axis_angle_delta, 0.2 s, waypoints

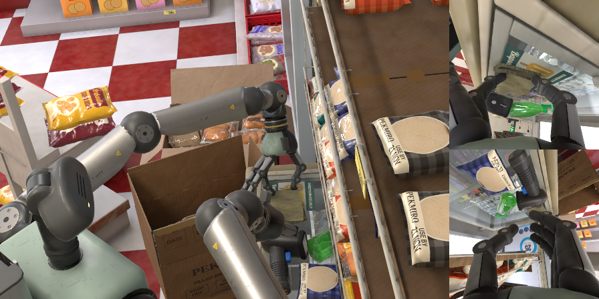R 416 -221 1007, 57 23 -79, -38 93 0, 19, tips 0 -19 145, 23 17 147, 0 18 147, -23 17 147. L 670 -20 843, -29 -38 -88, 89 -45 -10, 41, tips 0 21 145, 23 -104 128, 0 -38 147, -23 -104 128. Camera -379 -1018 2109, 52 60 -61, 69 -71 -11

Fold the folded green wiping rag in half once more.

right position: 0.0 0.0 0.0; rotation: -0.95 0.30 -0.03 0.1; gripper: 1.9; thumb: 0.0 -0.1 0.0; index: 0.0 0.0 0.0; middle: 0.0 0.0 0.0; ring: 0.0 0.0 0.0
left position: -0.1 -0.1 0.6; rotation: -0.47 -0.88 0.05 0.1; gripper: 4.3; thumb: 0.0 0.0 0.0; index: 0.0 0.1 0.0; middle: 0.0 -0.1 0.0; ring: 0.0 0.0 0.0
